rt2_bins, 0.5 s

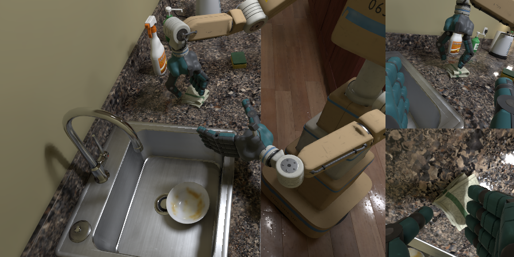R 570 -447 941, -5 1 -100, -98 17 5, 59, tips 0 -44 180, 43 41 184, 14 41 184, -14 41 184, -43 41 184. L 591 -168 991, 0 -99 -11, -97 -2 23, 156, tips 0 97 180, 43 -93 183, 14 -93 183, -14 -93 183, -43 -93 183. Camera 974 258 1650, -32 -56 -77, -81 58 -8

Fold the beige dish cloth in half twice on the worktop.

0 124 118 128 129 125 193 149 128 127 128 128 129 128 128 129 128 128 129 128 128 129 128 128 128 128 128 128 128 0 128 128 128 128 128 128 128 128 128 128 128 128 128 128 128
